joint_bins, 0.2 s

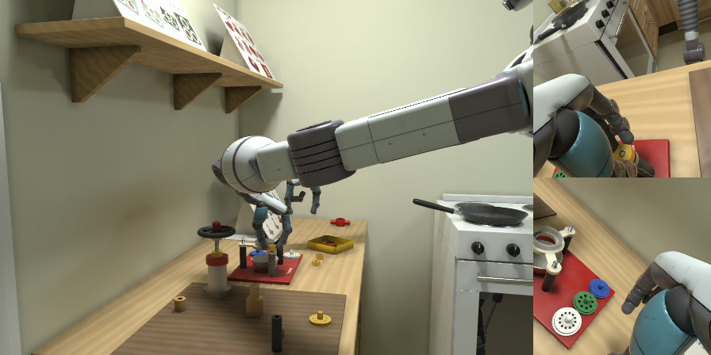R joints 79 66 -72 101 68 -49 16, 728 -358 165, 0 0 -100, 93 38 0, 38, tips 22 18 153, 21 98 155, 8 54 93. L joints 90 10 -84 54 111 -89 -100, 731 -77 115, 0 1 -100, 79 61 1, 20, tips 22 -36 153, 34 -77 154, 9 -77 154. Torso joints 523. Base. Camera 281 1089 457, 37 -92 -12, -93 -37 -1

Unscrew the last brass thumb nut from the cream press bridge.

128 128 128 128 128 128 128 81 128 128 128 128 128 128 128 128 128 128 128 128 129 128 128 128 9 128 123 126 128 130 127 128 130 127 128 128 128 128
